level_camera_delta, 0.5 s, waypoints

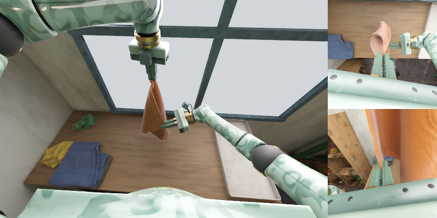R -7 517 325, -95 25 -18, -18 0 98, 3. L -42 264 377, 1 100 8, 96 1 -28, 4. Base. Head 3 50. Camera 1652, 0 77 64, 100 0 0

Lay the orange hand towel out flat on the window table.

R515491502501502490497 L493504499501497500496 B500500500
